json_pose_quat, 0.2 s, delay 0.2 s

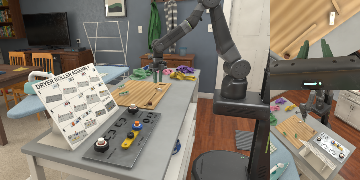R 516 114 108, 0 1 -100, -56 -83 -1, 33. Base. Camera 183 1329 484, 36 -88 -33, -93 -36 -4
{"arm": {"position": [0.516, 0.114, 0.108], "rotation": [0.005, -0.956, 0.292, 0.000], "gripper": 0.033}, "base": [0.000, 0.000, 0.000]}

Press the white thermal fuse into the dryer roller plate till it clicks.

{"arm": {"position": [0.522, 0.038, 0.076], "rotation": [0.002, -0.953, 0.304, -0.001]}}
